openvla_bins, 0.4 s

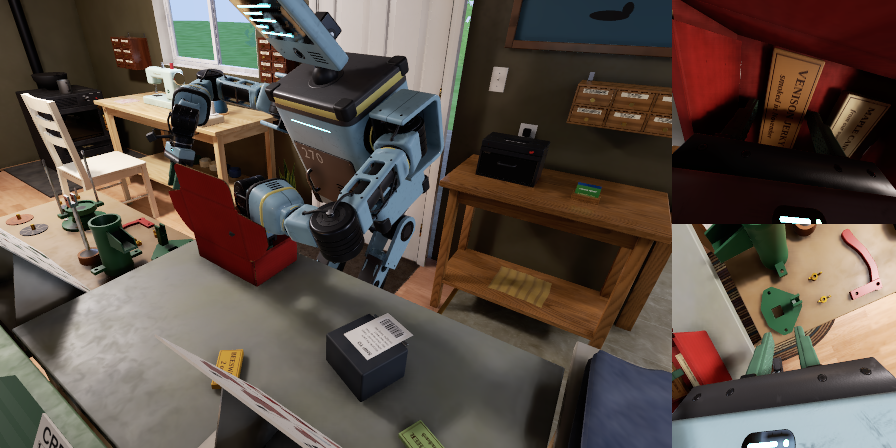R -511 -127 1206, -27 93 25, -67 -37 64, 30. L -217 99 1070, -1 88 48, -81 -29 50, 70. Base. Camera 1424, 2 -88 -48

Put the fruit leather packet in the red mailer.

128 128 128 128 128 128 69 129 118 124 128 128 128 163 128 128 128
